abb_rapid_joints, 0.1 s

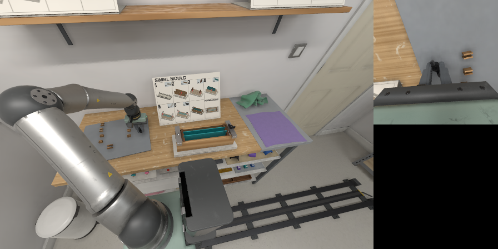R joints 44 43 -52 108 44 50 -26, 107 -488 896, 0 0 -100, 100 -3 0, 16. Torso joints 516. Base. Head -100 48. Camera -81 72 1526, -12 -66 -74, -98 17 0
MoveAbsJ [43.6,43.4,-51.6,108.4,44.2,50.5,-26.1], vmax, fine, tool0;
g_MoveTo 15.9;
Set_torso [515.7];
Set_base [0.0,0.0,0.0];
Set_head [-100.0,48.0];

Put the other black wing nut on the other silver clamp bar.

MoveAbsJ [43.4,43.2,-51.9,108.0,43.8,51.0,-25.6], vmax, fine, tool0;
g_MoveTo 0.0;
